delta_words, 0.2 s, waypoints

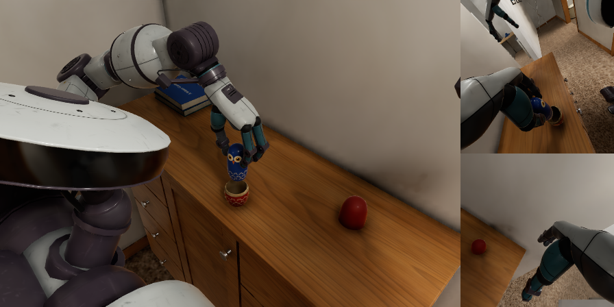R 365 344 316, 0 100 0, 72 0 69, 119, tips 21 -13 152, 30 130 154, 6 130 155. L -4 464 579, 1 100 0, -81 0 59, 36, tips 21 -28 153, 34 -85 154, 8 -85 154. Base. Camera 608, -3 62 78, 100 4 0

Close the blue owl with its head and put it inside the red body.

R right 0 L left 4 down 6 near 7 cw 1 close 15t503468490i498517495m500515495
